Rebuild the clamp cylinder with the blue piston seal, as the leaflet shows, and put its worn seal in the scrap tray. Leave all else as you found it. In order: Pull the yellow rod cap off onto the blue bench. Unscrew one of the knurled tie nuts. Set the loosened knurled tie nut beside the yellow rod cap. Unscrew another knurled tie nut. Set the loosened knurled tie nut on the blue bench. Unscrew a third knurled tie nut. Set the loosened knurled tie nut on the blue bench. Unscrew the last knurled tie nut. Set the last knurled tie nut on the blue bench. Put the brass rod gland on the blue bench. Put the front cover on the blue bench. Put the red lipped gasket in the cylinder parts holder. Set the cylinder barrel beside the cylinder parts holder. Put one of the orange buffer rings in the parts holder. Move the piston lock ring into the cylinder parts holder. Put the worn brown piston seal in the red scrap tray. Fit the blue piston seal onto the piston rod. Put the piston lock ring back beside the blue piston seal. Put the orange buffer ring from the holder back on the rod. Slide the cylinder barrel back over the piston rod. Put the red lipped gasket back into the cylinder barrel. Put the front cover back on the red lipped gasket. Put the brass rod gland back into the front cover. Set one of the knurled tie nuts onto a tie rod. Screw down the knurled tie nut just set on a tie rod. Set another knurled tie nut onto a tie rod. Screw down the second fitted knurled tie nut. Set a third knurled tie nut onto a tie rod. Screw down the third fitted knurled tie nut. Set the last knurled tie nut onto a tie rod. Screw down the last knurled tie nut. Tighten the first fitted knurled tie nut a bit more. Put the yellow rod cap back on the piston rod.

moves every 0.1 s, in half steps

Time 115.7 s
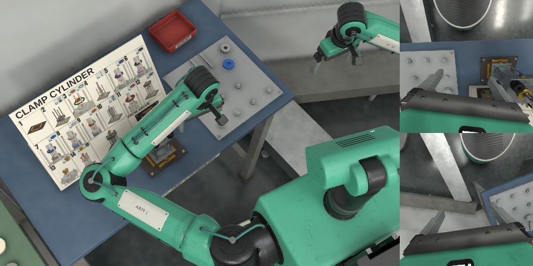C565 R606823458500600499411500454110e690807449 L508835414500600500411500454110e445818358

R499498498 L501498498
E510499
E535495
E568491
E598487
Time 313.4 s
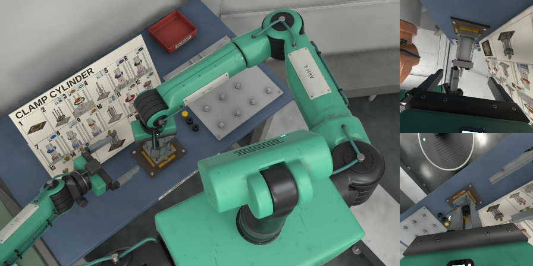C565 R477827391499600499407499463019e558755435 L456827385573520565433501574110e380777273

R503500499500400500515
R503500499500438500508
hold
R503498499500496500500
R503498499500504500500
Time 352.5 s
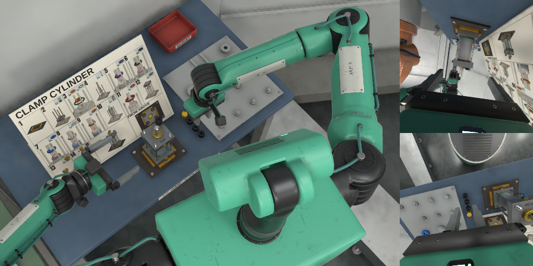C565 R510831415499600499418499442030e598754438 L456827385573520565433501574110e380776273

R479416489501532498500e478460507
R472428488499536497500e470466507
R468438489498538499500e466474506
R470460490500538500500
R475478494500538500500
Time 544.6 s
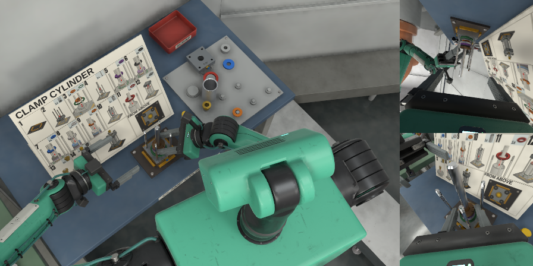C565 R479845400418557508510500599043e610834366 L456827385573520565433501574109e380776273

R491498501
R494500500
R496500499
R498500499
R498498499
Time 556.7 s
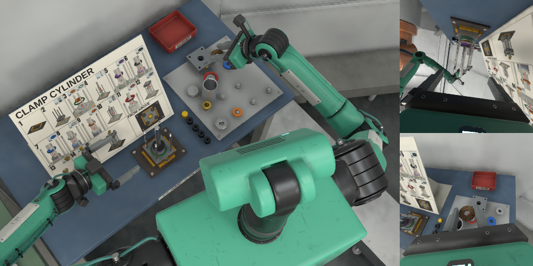C565 R518819466436568534547500588038e623816392 L456827385573521565433501574109e380776273

R454520567497506495500e427504541
R449522563499506496500e421502539
R445522562499506496500e422498537
R445522564499506496500
R447520564497506495500
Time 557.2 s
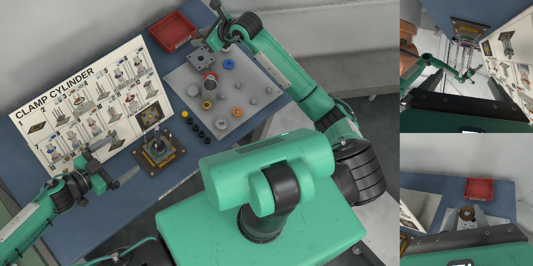C565 R504826484441572536552500586038e604816403 L456827385573521565433501574109e380776273

R450520566497506495500
R450520566499506496500
R450520566499506497500
R449524563497506495500
R452532560497506495500
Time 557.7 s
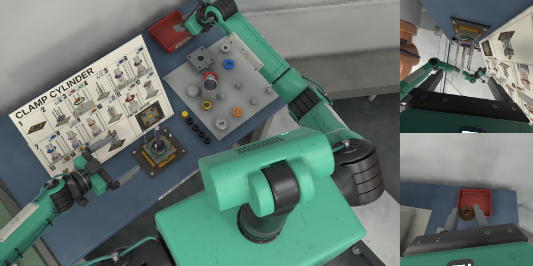C565 R491832502446576536556500583038e585809413 L456827385573521565433501574109e380776273

R460548550e427476517
R470564538e437486506
R482568523
R491560514
R496544507
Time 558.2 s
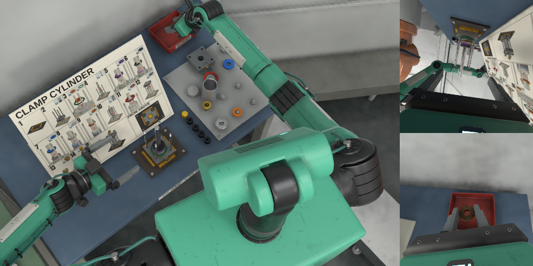C565 R485848510447576537557500582038e571805415 L456827385573521565433501574109e380776273

R495528503
R497514501
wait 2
R503498497
hold
R503502497
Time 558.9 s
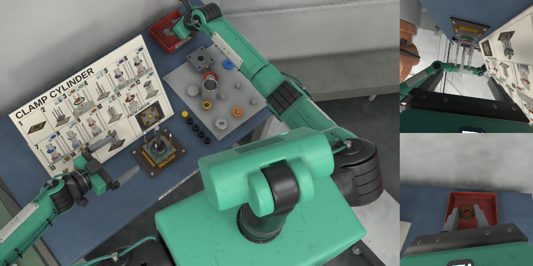C565 R484851510446576537557500582038e569805415 L456827385573521565433501574109e380776273

R503504497
R503506499
R503506499
R503506499
R503508499
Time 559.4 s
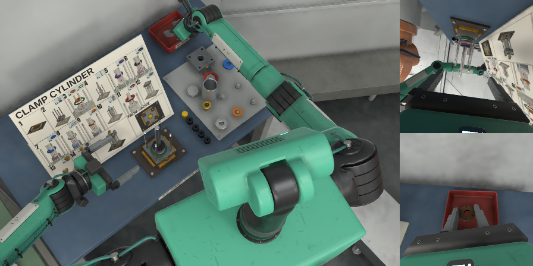C565 R484853510447576537557500582038e569805415 L456827385573521565433501574109e380776273

R503508499
R503508499
R503508499
R502506501
R500504500
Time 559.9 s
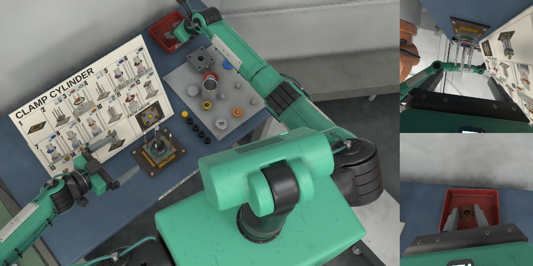C565 R484856511447576537557500582038e568805414 L456827385573521565433501574109e380776273

R501502498
hold
R503500499
R503502499
R503502499
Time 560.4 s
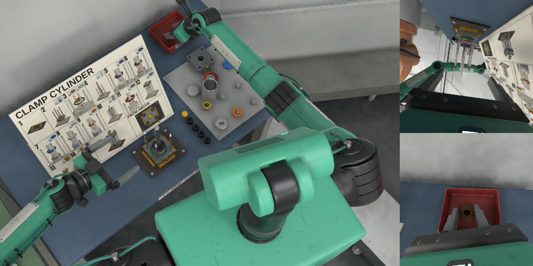C565 R484857511447576537557500582038e567805414 L456827385573520565433501574109e380776273

R503502499
R503502497
R503502497
R503502497
R503502499
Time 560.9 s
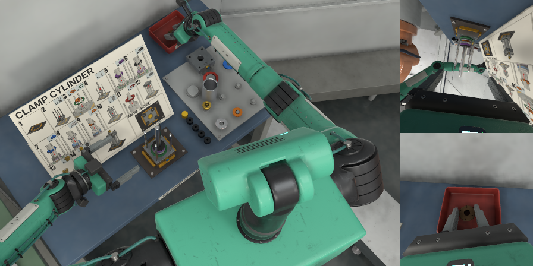C565 R484858511446576537557500582038e567805414 L456827385573520565433501574109e380776273

hold
R503498499
hold
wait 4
R503498499500500500514
R503498499500500500513
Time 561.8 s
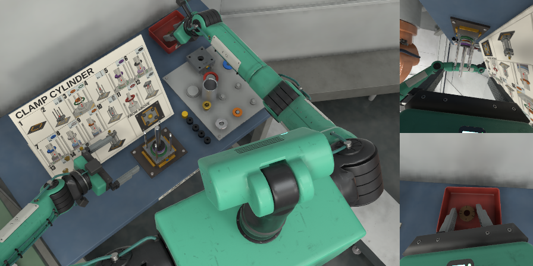C565 R484859511447576537557500582052e567805414 L456827385573520565433501574109e380776273

hold
hold
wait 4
R501496496
hold
hold
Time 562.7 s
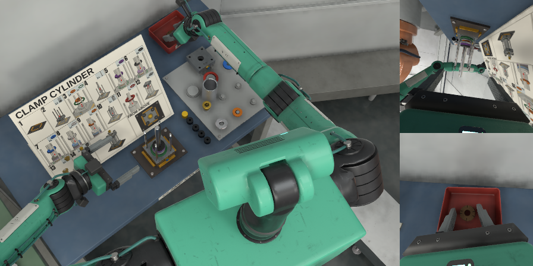C565 R484858511447576537557500582051e567805414 L456827385573520565433501574109e380776273

R503496499
R503486497
R501474496
R501460496
R503448497
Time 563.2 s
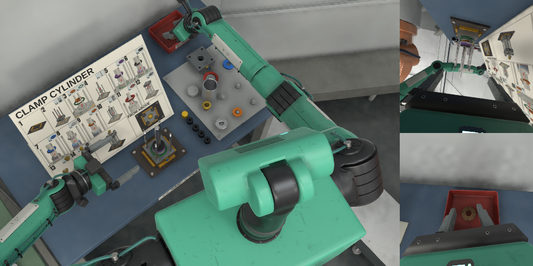C565 R484852510447576537557500582051e569805415 L456827385573520565433501574109e380776273

R511436493
R522432486
R537444477501498503500
R554460472503498505500
R565478463503498505500e570532475
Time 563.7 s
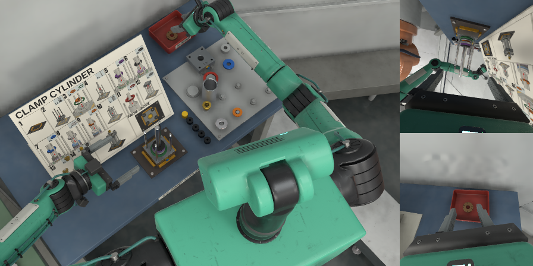C565 R493839505445574538557500583051e581807414 L456827385573520565433501574109e380776273

R569486460504496506500e572532469
R569490460504496506500e572526467
R566490461503496505500e572518469
R564490460502496507500e570516469
R563492462503496505500e568514468
